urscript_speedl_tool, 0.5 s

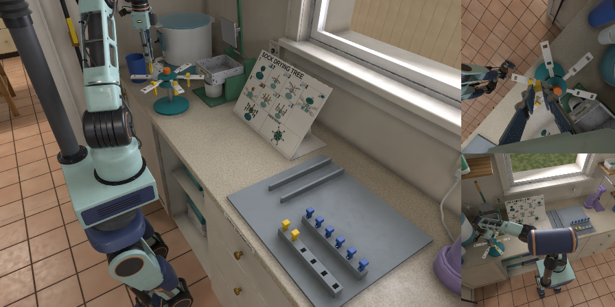R -340 523 1284, 0 100 -1, 2 1 100, 19. Base. Camera 793, 0 63 78, 100 0 0

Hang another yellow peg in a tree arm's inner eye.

speedl(in_tool([0.066, 0.088, 0.031, 0.00, 0.00, 0.00]), a=5)
rq_move(255)
set_base([0.000, 0.000, 0.000])
